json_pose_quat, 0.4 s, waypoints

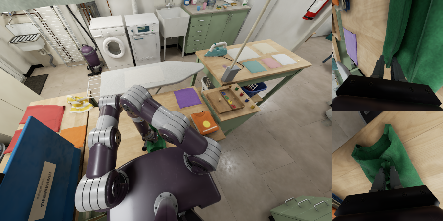R 290 -10 841, 0 -14 -99, 32 94 -13, 17. L 538 -43 838, 3 -66 -75, 0 75 -66, 22. Base. Camera 11 -20 1642, 53 -16 -83, -29 -96 0
{"right": {"position": [0.290, -0.010, 0.841], "rotation": [0.010, 0.164, 0.984, -0.069], "gripper": 0.017}, "left": {"position": [0.538, -0.043, 0.838], "rotation": [0.017, -0.004, 0.936, -0.352], "gripper": 0.022}, "base": [0.000, 0.000, 0.000]}

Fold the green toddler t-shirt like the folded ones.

{"right": {"position": [0.290, 0.015, 0.838], "rotation": [0.010, 0.152, 0.986, -0.070]}, "left": {"position": [0.539, -0.021, 0.840], "rotation": [0.016, -0.002, 0.950, -0.313]}}
